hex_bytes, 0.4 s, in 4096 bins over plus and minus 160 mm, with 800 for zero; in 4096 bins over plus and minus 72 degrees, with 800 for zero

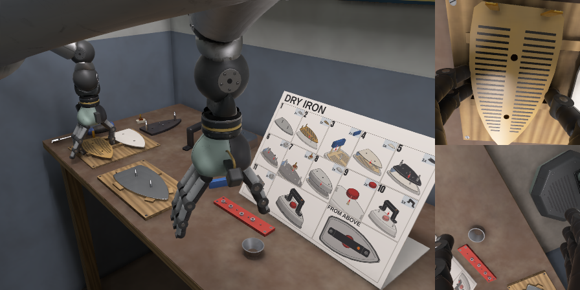R 4 362 500, 0 100 0, -96 0 -27, 126, tips 0 -75 145, 23 74 147, 0 74 147, -23 74 147. L -410 527 1108, 0 100 0, 75 0 66, 83, tips 0 54 145, 23 -49 146, 0 -47 146, -23 -92 138. Base. Camera 550, 0 43 90, 100 1 0

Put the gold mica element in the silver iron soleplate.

80080080080080080000080080080080080080080080080080080080080280D785800800800741800800800800800800800800800800800800800800800
